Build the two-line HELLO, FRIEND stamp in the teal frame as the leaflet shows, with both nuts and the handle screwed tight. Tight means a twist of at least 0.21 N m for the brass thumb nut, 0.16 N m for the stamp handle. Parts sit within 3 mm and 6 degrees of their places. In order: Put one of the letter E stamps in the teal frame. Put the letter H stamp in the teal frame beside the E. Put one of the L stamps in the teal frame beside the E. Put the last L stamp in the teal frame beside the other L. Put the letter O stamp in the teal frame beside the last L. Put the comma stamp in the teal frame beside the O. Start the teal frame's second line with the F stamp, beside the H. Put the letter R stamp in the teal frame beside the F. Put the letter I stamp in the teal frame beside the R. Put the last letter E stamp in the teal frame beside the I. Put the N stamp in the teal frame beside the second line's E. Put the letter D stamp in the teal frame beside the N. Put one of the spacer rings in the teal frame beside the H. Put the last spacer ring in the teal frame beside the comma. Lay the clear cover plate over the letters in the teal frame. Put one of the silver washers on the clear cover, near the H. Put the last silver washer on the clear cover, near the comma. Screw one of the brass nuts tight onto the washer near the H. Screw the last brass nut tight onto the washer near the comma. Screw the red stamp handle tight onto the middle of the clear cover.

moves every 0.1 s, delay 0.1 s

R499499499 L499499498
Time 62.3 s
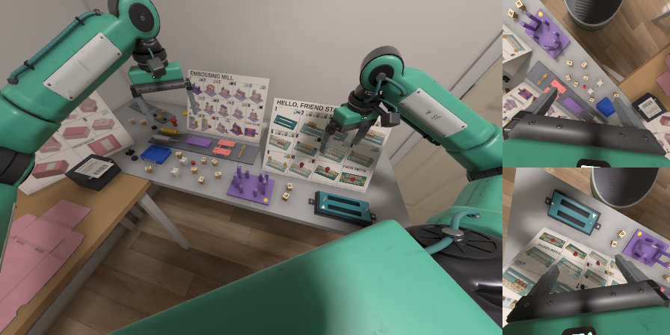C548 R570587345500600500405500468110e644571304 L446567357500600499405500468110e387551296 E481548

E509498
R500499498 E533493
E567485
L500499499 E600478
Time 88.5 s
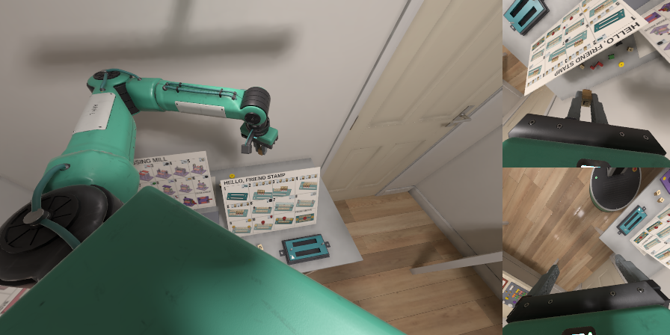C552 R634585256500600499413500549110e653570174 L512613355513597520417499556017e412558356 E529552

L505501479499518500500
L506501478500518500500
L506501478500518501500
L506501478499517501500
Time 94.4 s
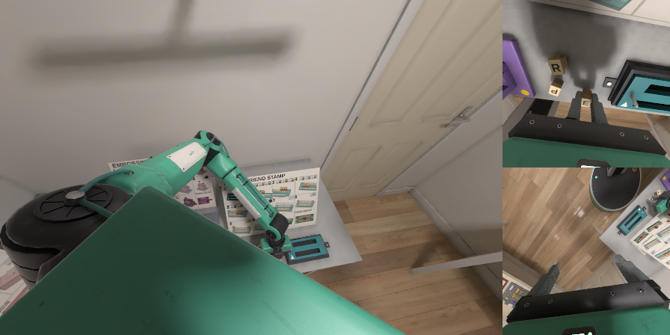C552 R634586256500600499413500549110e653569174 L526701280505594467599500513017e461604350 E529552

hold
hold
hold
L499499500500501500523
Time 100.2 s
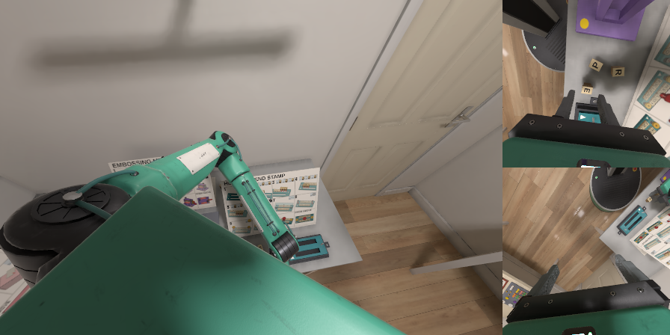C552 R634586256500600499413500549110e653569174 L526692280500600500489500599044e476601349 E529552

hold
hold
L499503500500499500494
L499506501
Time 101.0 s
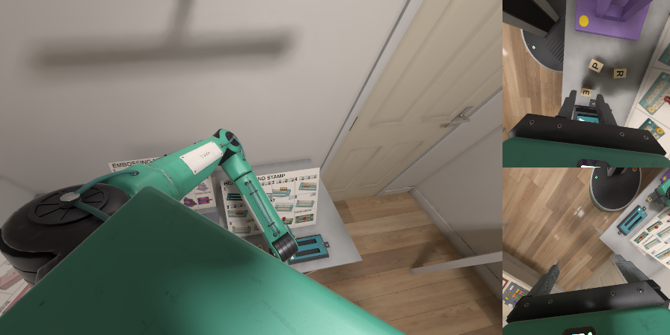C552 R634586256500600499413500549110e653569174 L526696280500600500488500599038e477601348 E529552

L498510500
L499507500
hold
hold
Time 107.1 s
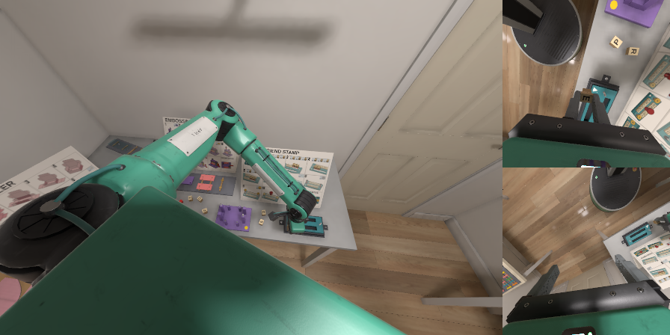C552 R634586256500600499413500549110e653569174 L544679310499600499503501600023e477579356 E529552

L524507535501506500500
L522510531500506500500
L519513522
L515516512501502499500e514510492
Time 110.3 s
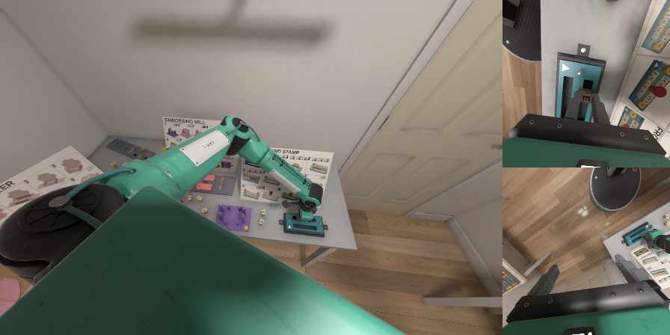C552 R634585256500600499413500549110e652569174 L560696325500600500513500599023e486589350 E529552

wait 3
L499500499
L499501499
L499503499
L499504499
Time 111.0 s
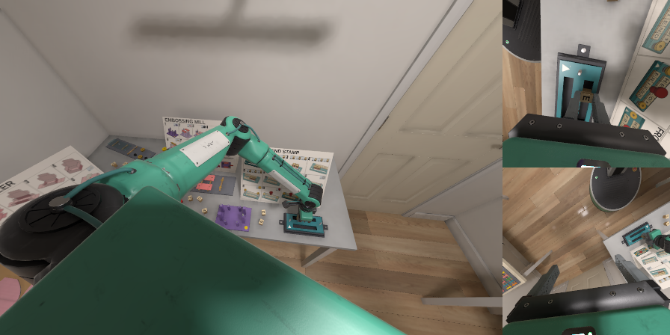C552 R634585256500600499413500549110e653569174 L560696325500600500513500599023e486589350 E529552

L499504499
L499503499
L499502499
L499502499
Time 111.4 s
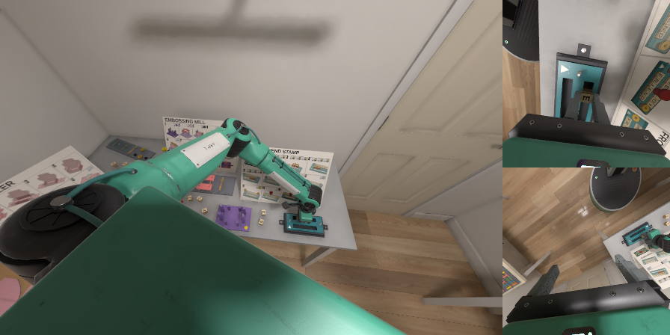C552 R634585256500600499413500549110e652569174 L560698325500600500513500599023e486591349 E529552

hold
hold
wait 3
L499501499500500500515
L499500499500500500509
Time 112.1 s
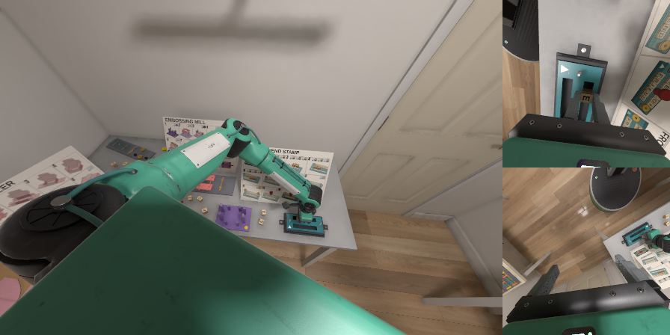C552 R634585256500600499413500549110e653569174 L560698325500600500513500599023e487591349 E529552

hold
hold
hold
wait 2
L498492500
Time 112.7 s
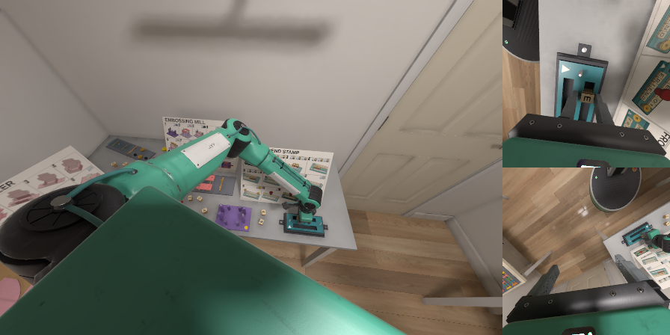C552 R634585256500600499413500549110e653569174 L560698325500600500513500599032e486591349 E529552

L498483500e499488505
L494472501e495480509
L487467502500499500500e488477512
L474467506500498500500e476477516
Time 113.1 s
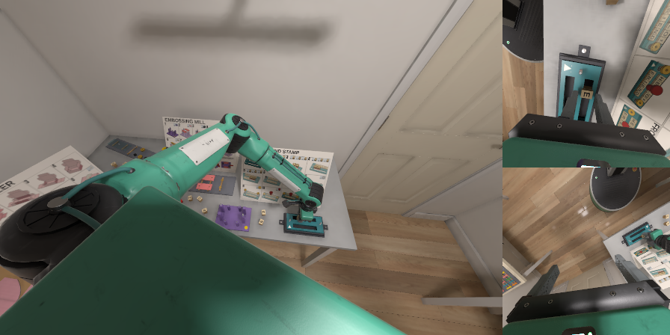C552 R634585256500600499413500549110e652569174 L559692325500600500513500599032e485586351 E529552

L462472508499497500508e466478517
L456476509499497500500
L455477510500497500500
L456478509500497501500
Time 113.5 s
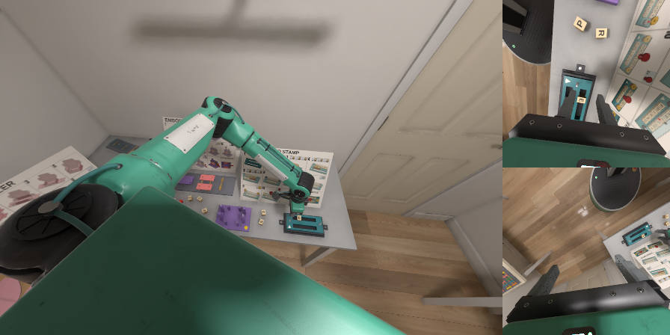C552 R634586256500600499413500549110e652569174 L546680328500600500509500600040e471576358 E529552

L457478509500497501500e460480509
L456479509500497500500e458480506
L455481509500497500500e455481504
L454484509500497500500
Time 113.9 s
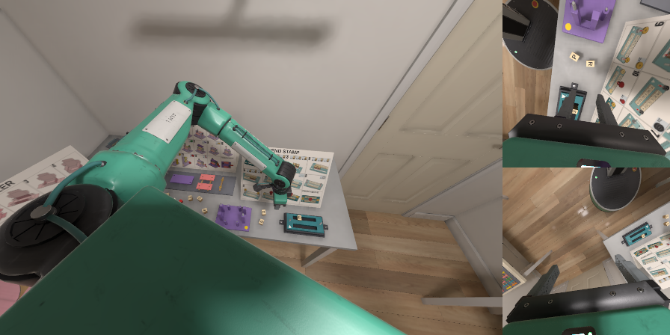C552 R634585256500600499413500549110e653569174 L528670332500600501505499600040e453568362 E529552

L454488508499496501500
L454489509499496501500
L454492509500496500500
L453493510500497500500
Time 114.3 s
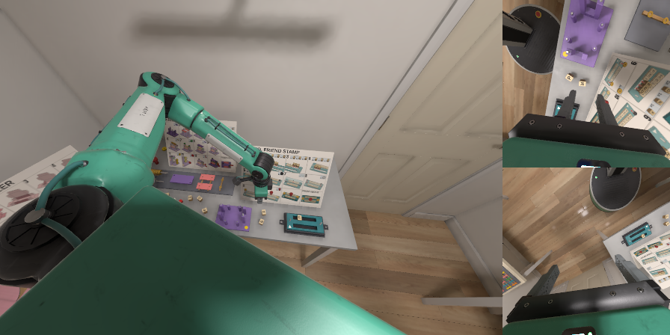C552 R634585256500600499413500549110e653569174 L509664336500600500500500600040e433562362 E529552

L451494510500497500500e444501482
L451496510500496501500
L450500509500496501500
L451501509500496500500e448504472
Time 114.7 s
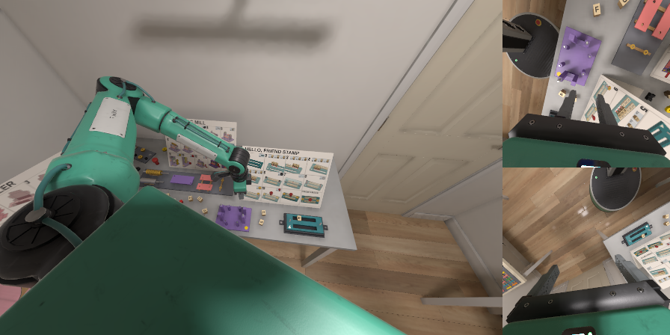C552 R634586256500600499413500549110e653569173 L489663341500600500494500600040e409562355 E529552

L450500509500496500500e448504468
L449502508500496500500
L451504508500497500500
L453508507500497500500
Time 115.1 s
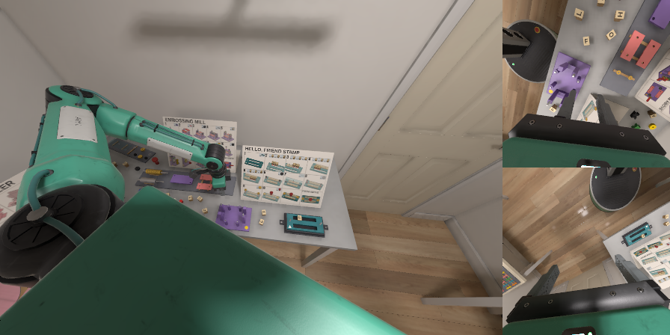C552 R634585256500600499413500549110e653569174 L468663345500600500489500599040e387561342 E529552

L454513507501497501500
L455518508501497501500
L457523508500497500500
L459527508500497500500
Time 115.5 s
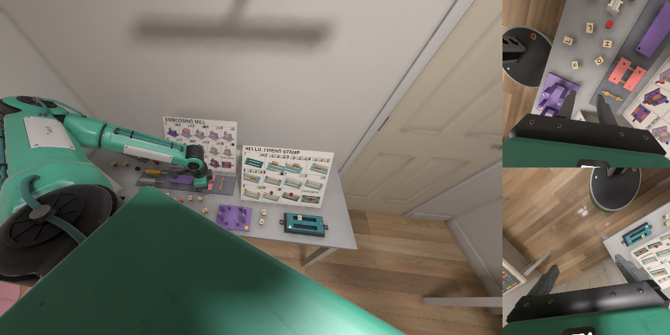C552 R634585256500600499413500549110e653569174 L449668349500600500484500599040e374561329 E529552

L460529508500497500500
L463530508500497500500
L467531507e499507497
L473528505501498500500
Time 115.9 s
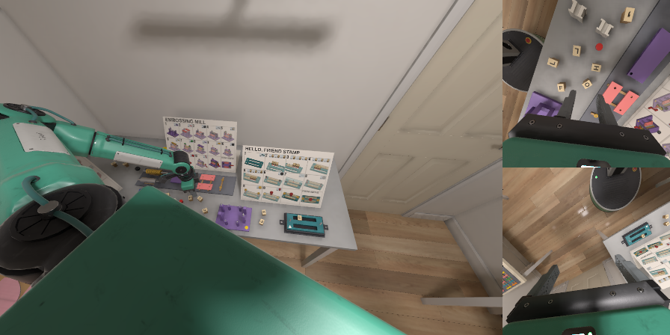C552 R634585257500600499413500549110e653569174 L432681353500600499480501598040e370562324 E529552

L477524503
L483517503
L487511501500499501500
L493505500
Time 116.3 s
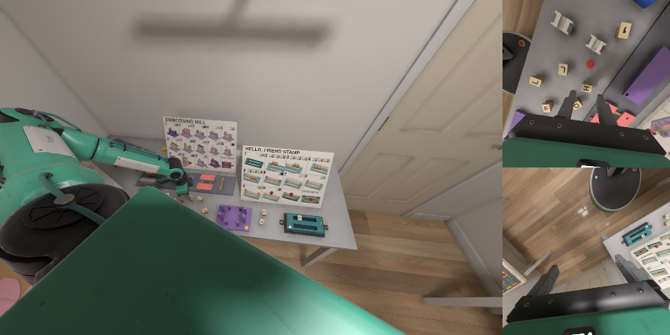C552 R634585256500600499413500549110e653569174 L422692355500600500478500598040e371565325 E529552

hold
hold
L499499499
hold
hold
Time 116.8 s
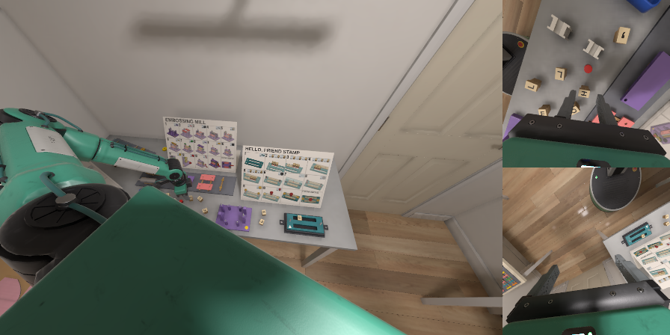C552 R634585256500600499413500549110e653569174 L420693355499600500478500597040e371566325 E529552

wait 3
L501499499
hold
L501499499
hold
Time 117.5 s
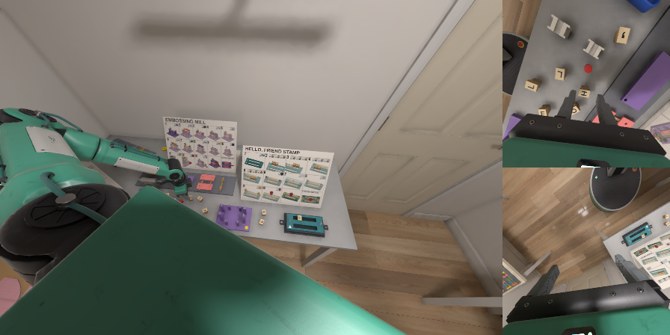C552 R634585256500600499413500549110e653569174 L421693355499600500478500597040e371566325 E529552

hold
L500501498500500500496
L501504498500501500500
L502507498
L503509498500501499500
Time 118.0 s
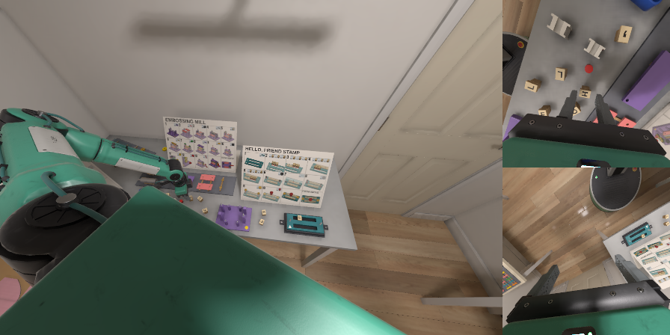C552 R634585257500600499413500549110e653569174 L421695355499600500478500598036e372566326 E529552

L502510498
L500510498500501500500
L500507499
L500504499
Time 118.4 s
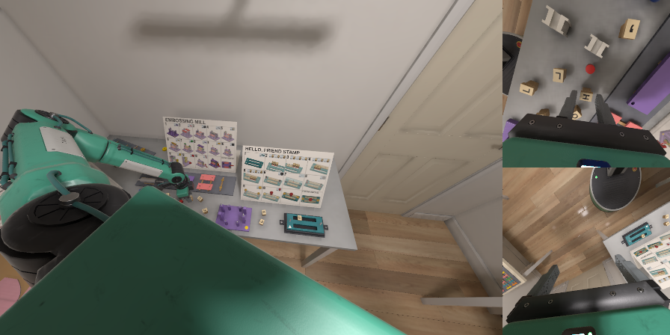C552 R634585256500600499413500549110e653569174 L422699354500600500480500598036e374568328 E529552

hold
hold
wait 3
L500501499
L501502499501500500464
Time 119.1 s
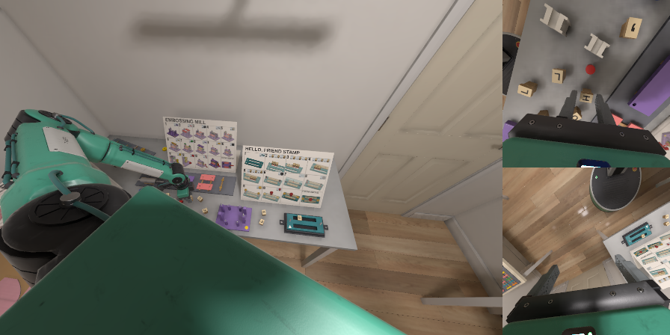C552 R634585256500600499413500549110e653569174 L422700354500600500480500598036e375569329 E529552

hold
L500499499500500500500
hold
hold
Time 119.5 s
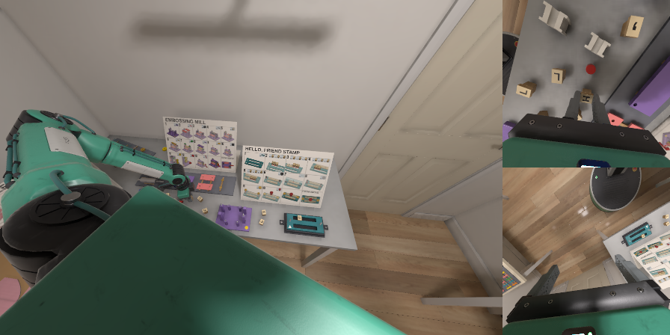C552 R634585256500600499413500549110e653569174 L422700354500600500480500598023e375569329 E529552

hold
L500491499
L500482499
L501471499
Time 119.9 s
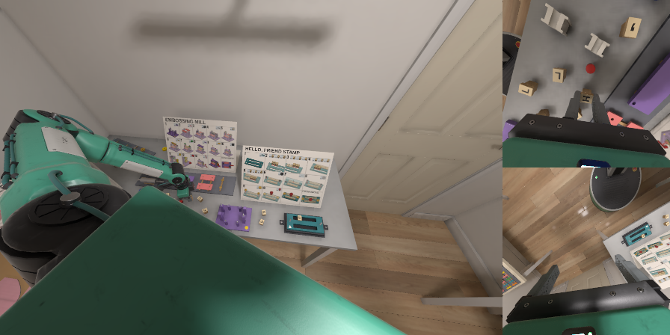C552 R634585256500600499413500549110e653569174 L422698354500600500480500598023e374569328 E529552

L505463498
L514459497500501500500
L523461495500502500500
L530464494500502500500
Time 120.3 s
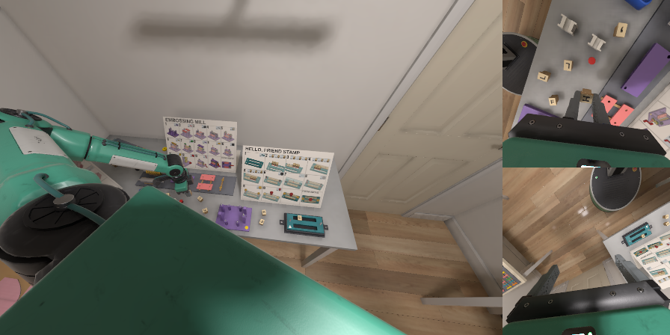C552 R634585256500600499413500549110e654569174 L426683354500600500480500598023e368563322 E529552

L535466493500502500500
L538468492500503500500
L541470492500503500500
L543474491499503500500
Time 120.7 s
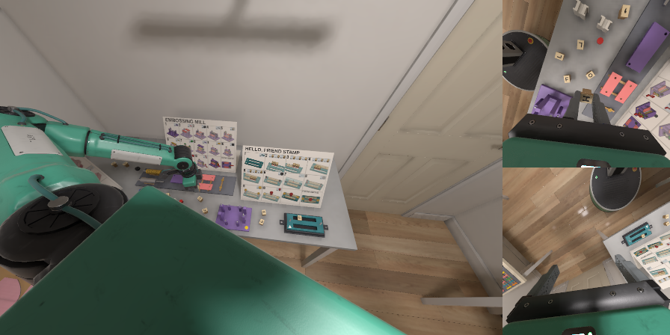C552 R634585257500600499413500549110e653569174 L441669351500600501484499599023e368562322 E529552

L544478489499503500500e520503525
L544484488500503500500e525502529
L545488488500503500500e530505531
L546493488500503500500
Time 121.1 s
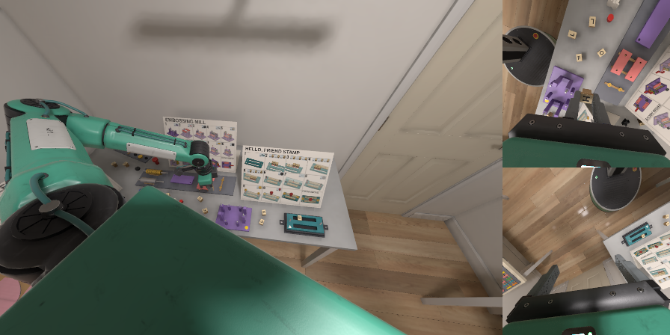C552 R634585257500600499413500549110e653569174 L460661346499600500488500599023e376563331 E529552

L548496489500504499500
L549498490500504499500
L550499490500504500500
L550500489500503500500e551509530
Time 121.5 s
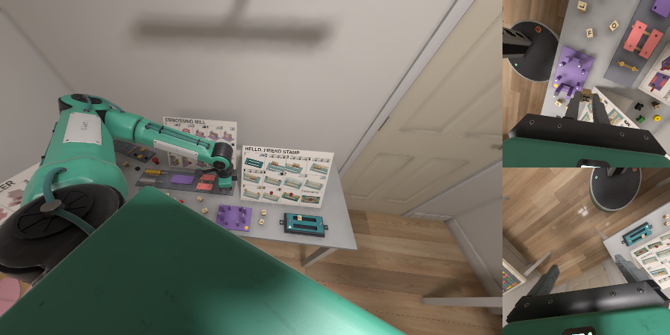C552 R634585256500600499413500549110e653569174 L480659342500600500494500600023e392567345 E529552

L550500488500503499500
L548500487500504499500
L546501486500504500500
L545505487500503500500
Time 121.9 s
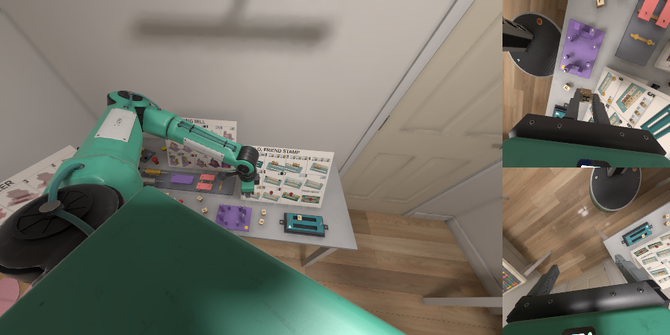C552 R634585256500600499413500549110e653569174 L501659337500600500499500600023e413571355 E529552

L546509490500503499500e552511511
L546512490500504499500
L545514490500504499500
L542518490500503500500
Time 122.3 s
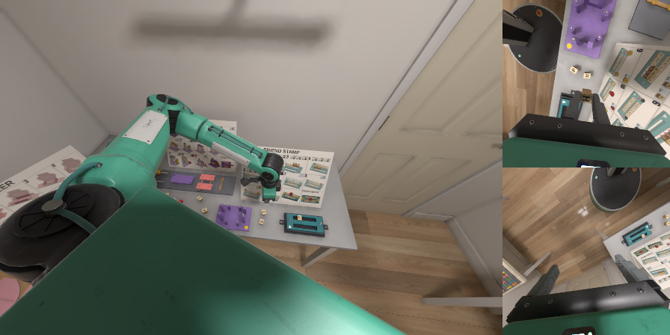C552 R634585256500600499413500549110e653569174 L521663332500600500504500600023e435576360 E529552

L541522490500503500500
L540524490501503499500
L538524490501504499500e543517491
L537523491500504499500e542515489
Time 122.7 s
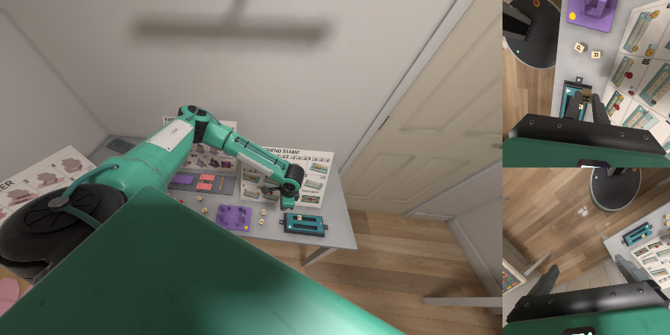C552 R634585256500600499413500549110e653569174 L539673328499600500509500600023e455585359 E529552

L537523492500503499500
L530524495
L521523497501501499500
L510520499500501499500
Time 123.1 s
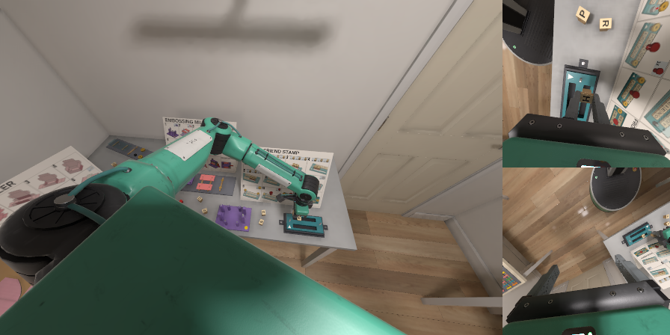C552 R634586256500600499413500549110e652569174 L553685325499600500512500599023e470592354 E529552

L502516499
L498509500
hold
hold
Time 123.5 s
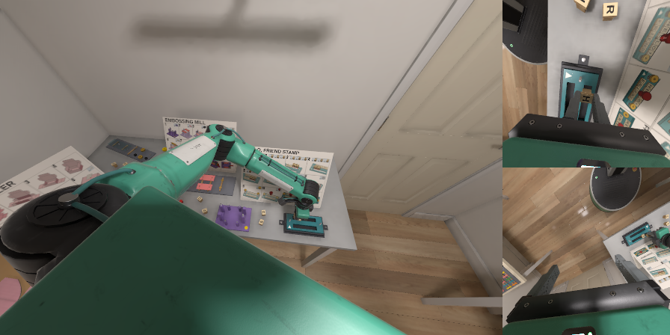C552 R634586256500600499413500549110e653569174 L555690325500600500513500599023e474597351 E529552

hold
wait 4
L498499500
hold
hold
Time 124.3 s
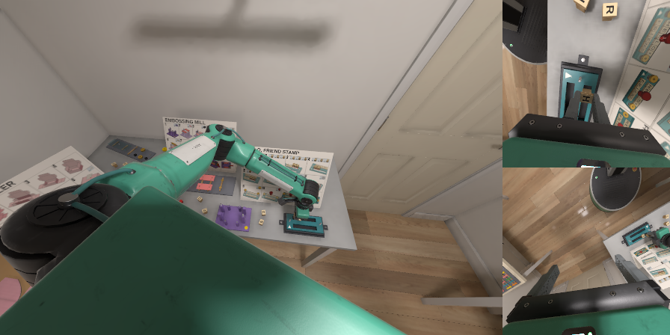C552 R634586256500600499413500549110e652569174 L555690325500600500513500599023e473597351 E529552

hold
L499500500
L499501500
L499502501
L498503501
L498502501
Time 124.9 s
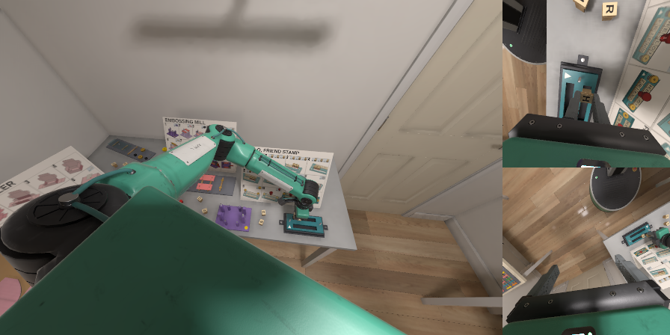C552 R634586256500600499413500549110e652569174 L555691326500600500513500599023e473597351 E529552

L499501501
hold
L499500499
hold
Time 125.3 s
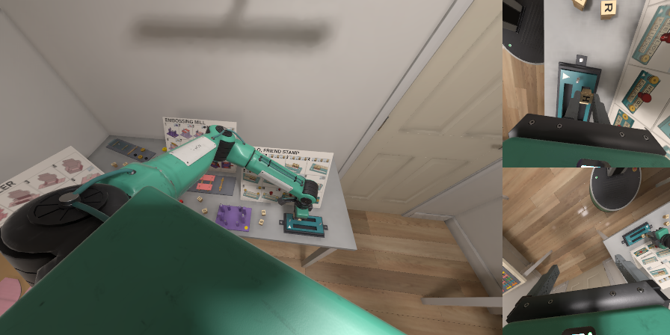C552 R634586256500600499413500549110e652569174 L555692326500600500513500599023e473598351 E529552

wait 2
L499500499
L500500498
L500502498
L499503499
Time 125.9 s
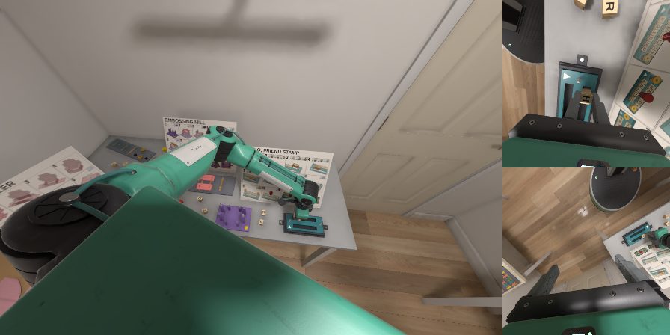C552 R634586256500600499413500549110e653569174 L555692326500600500513500599023e474598350 E529552

L498503499
L498502500
L499502500
L499501499
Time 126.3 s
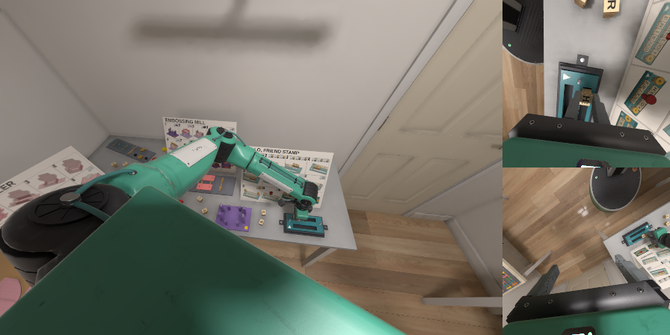C552 R634586256500600499413500549110e653569174 L555694326500600500513500599023e474599350 E529552

hold
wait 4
L499499500
L499500501
hold
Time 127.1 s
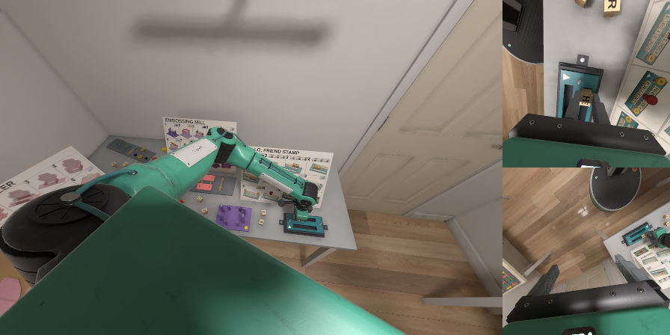C552 R634586256500600499413500549110e653569174 L555694326500600500513500599023e474599350 E529552

L499501500
hold
L499501499
hold
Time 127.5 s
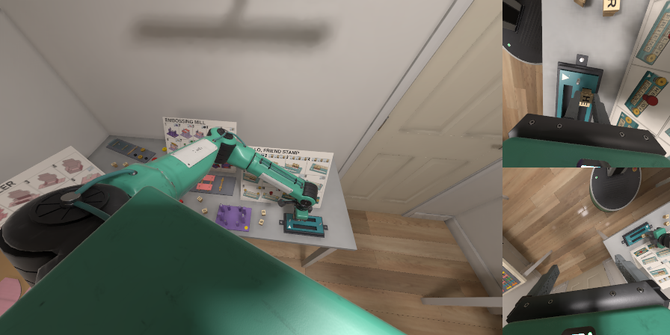C552 R634586256500600499413500549110e652569174 L555695326500600500513500599023e474599349 E529552

hold
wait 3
L497500500
L496501500
L497503500
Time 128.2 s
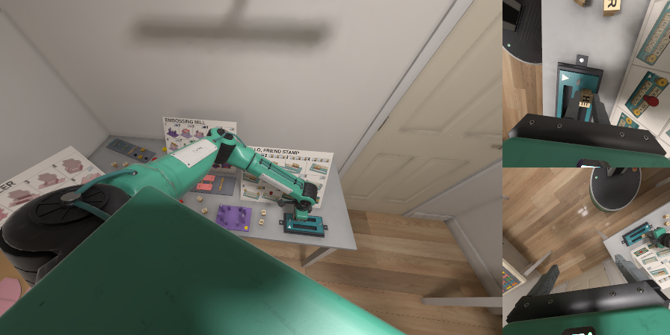C552 R634586256500600499413500549110e652569174 L555695326500600500513500599023e474600349 E529552

L498504500
L498505500e505500499
L498504500e504500499
L499503500
